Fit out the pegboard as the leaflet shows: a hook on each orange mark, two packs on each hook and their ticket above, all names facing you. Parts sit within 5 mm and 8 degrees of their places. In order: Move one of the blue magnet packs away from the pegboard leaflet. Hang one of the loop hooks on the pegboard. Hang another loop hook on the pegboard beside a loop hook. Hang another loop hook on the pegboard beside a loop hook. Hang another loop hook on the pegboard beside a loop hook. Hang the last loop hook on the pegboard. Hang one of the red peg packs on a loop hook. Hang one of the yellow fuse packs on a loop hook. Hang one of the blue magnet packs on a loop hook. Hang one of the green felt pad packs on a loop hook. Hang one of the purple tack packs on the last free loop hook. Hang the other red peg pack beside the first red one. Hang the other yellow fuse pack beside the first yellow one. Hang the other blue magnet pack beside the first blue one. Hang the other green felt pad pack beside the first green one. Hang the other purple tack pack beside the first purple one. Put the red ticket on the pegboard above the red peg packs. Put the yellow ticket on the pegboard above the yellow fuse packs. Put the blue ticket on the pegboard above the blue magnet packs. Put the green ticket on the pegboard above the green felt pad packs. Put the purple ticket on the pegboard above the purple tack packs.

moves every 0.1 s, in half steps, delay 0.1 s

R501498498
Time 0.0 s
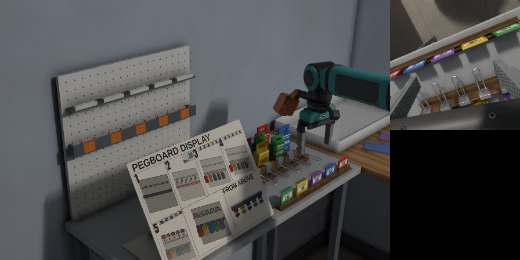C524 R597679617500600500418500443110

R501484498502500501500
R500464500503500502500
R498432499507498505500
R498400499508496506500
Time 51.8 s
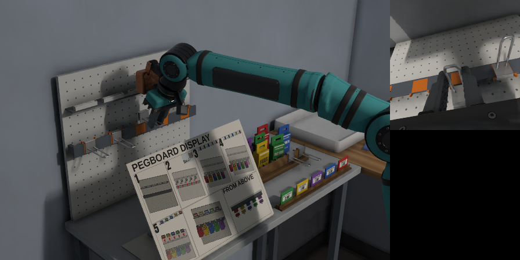C524 R475649594468588534428500431021

hold
hold
hold
R495502509500498503500
R485508516
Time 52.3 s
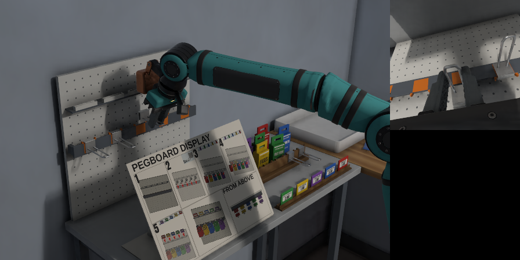C524 R475649594468588534428500431021

R482516519
R485520516
R492520509
R499522504
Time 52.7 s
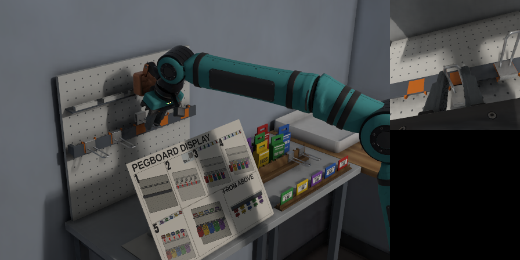C524 R472651597467588534428500430021

R501528501
R503532500
R501532499
R501530499
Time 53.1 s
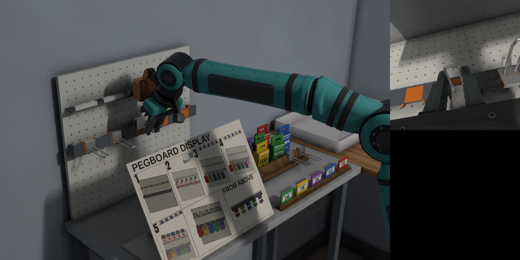C524 R472656598467588534428500430021

hold
R504508499
hold
hold
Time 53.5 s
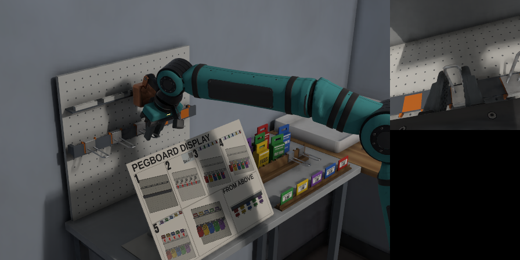C524 R472660597467588534428500430021

hold
R503498500500500500523
hold
hold
hold
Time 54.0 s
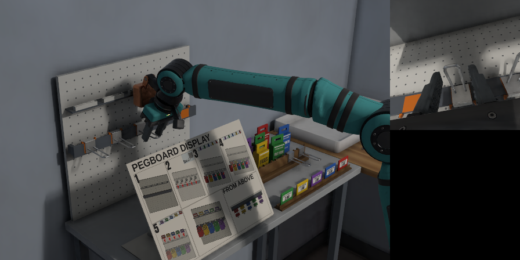C524 R472660598467588534428500430040

R507486496
R514470489
R527450484
R544434484
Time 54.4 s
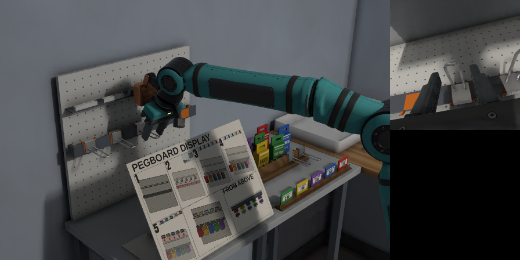C524 R472658597467588534428500430044

R568436496
R595452517
R616474541
R629494559
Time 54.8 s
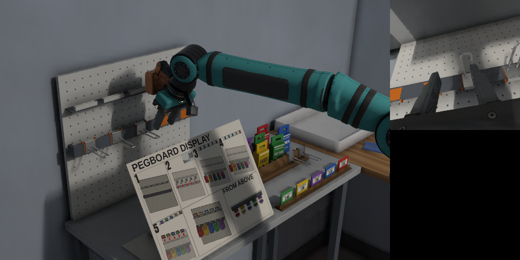C524 R481650596466588534428500430044

R634508569
R635520573
R635524573500500500500
R635528574
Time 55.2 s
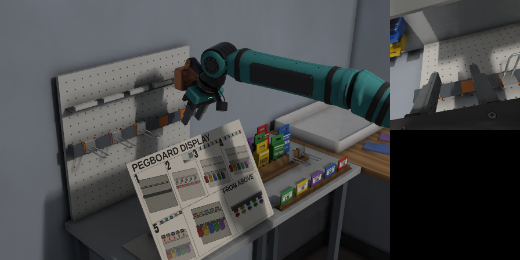C524 R501651606466588534428499430044

R635530574
R635532571
R635536568
R636540561
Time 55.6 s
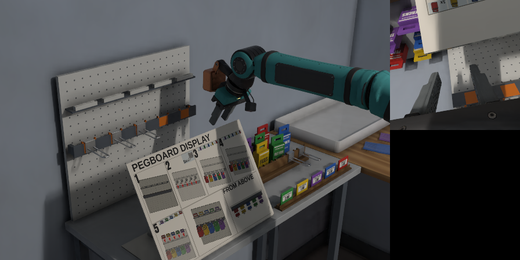C524 R521655618466588533429499430044

R639544555
R639550550
R639552544503500500500
R638558540
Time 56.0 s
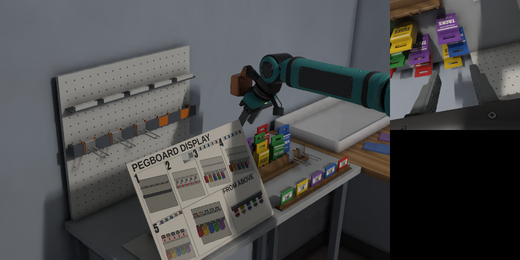C524 R545664628466588534429499430044

R637560537
R636562536
R636564536
R636564536
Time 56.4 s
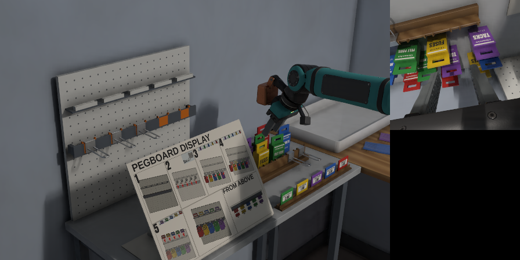C524 R567673635465587534429499430044

R635566535501502499500
R630570536
R620574535
R605576533
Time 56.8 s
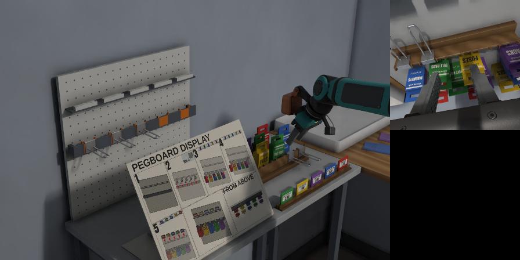C524 R585683640465587535429499430044

R582568530
R558558521
R537540514
hold
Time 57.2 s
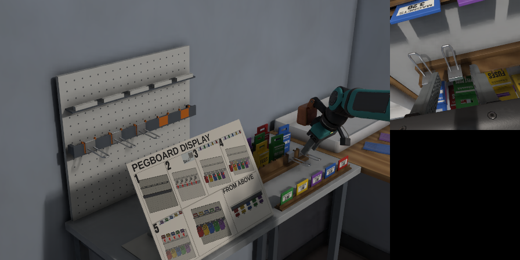C524 R599694645465587535428499430044

hold
hold
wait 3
R497498497
hold
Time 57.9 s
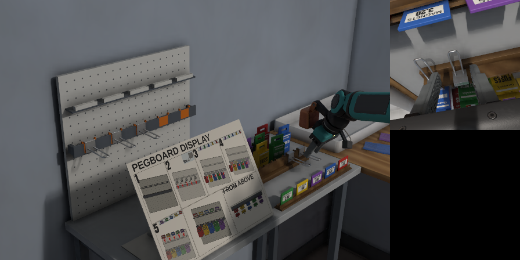C524 R602697646466587535428500430044

R496498496
hold
hold
hold
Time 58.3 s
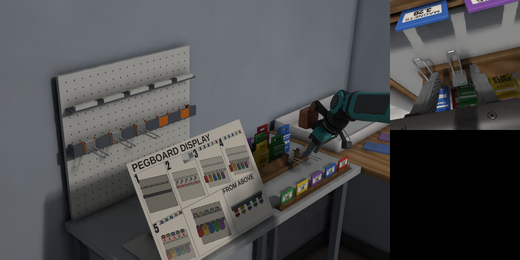C524 R601697646466587535428500430044

hold
R494514506
R487532513
R482552521
R476560524501500501500
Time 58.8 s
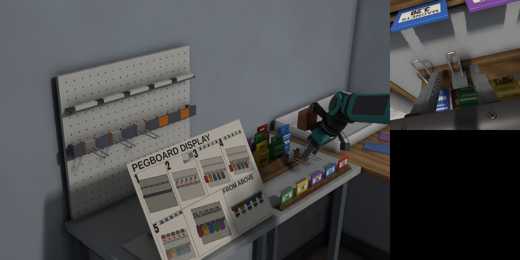C524 R600700647466587535428500430044

R479556521
R480546517
R487528510
hold
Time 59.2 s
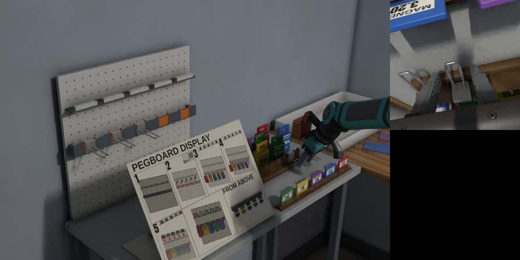C524 R597709651466587535428500430044

hold
hold
hold
R501498499500500500467
hold
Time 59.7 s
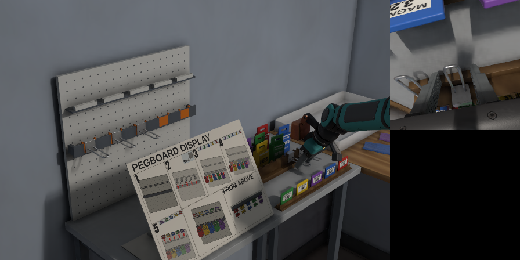C524 R596710651465587535428500430044

hold
hold
R500486497
R500468497
R500444497
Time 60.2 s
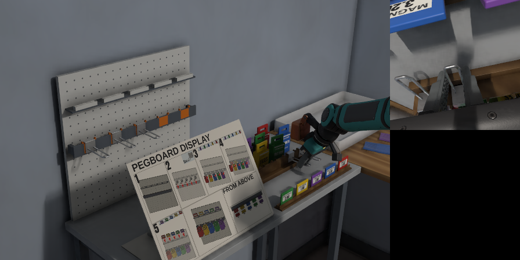C524 R596710651465587535428500430021

R497426497
R487412493
R467400485
R443394473
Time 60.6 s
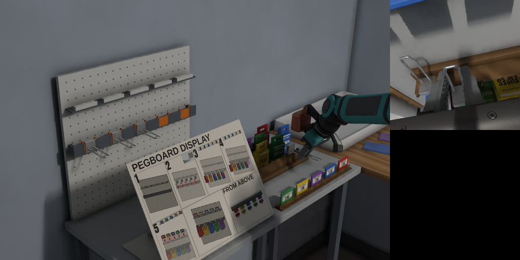C524 R596701651466587535428500430021

R419398460
R400408453
R389418448500500500500
R382424444
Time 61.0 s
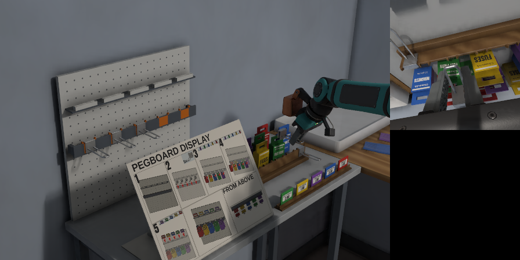C524 R585685646466587535428500430021

R377428442
R376432441
R375434443499500501500
R375436443
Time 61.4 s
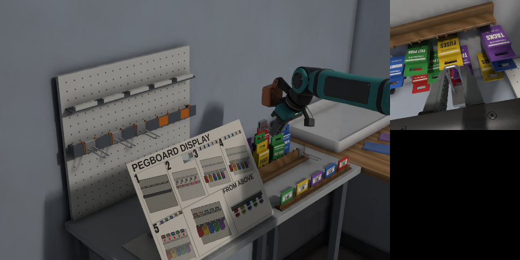C524 R569675639467587535428501431021

R376436441
R376436442
R376436442500500500500
R376438442
